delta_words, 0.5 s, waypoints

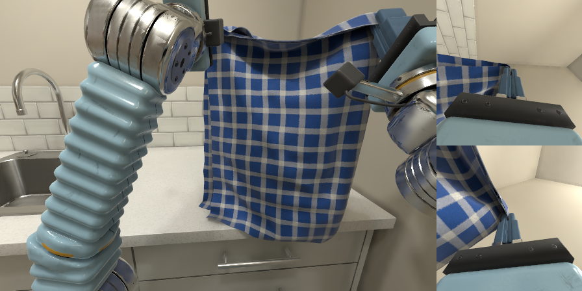R 233 -87 297, 13 -69 71, -13 -72 -68, 3. L -20 -105 400, 21 -30 93, -7 -95 -29, 3. Camera 1202, 0 29 96, 100 0 0

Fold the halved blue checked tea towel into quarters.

R right 10 down 65 away 49 tipnear 7 ccw 3 tipleft 1 close 3 L right 15 down 64 away 63 tipnear 6 ccw 2 tipleft 1 close 3
